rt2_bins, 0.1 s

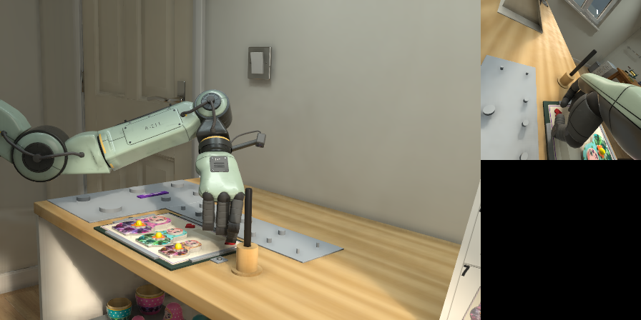R 405 -609 815, 0 -1 -100, -80 -60 0, 8, tips 22 37 128, 24 76 130, 8 52 89, -13 49 79. Camera -414 -1090 1140, 86 48 -18, 49 -87 3

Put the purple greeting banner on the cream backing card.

0 128 128 131 128 128 128 237 128 128 128 128 128 128 128 128 128 128 128 128
